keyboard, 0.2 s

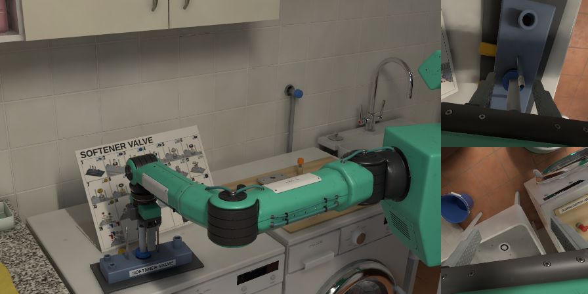R 818 652 1759, 0 100 0, -97 0 -26, 110. L -182 779 1295, 1 100 2, 47 1 -88, 58. Base. Camera 869, 1 37 93, 100 -2 0

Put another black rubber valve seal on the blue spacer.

L> d32 r15 w22
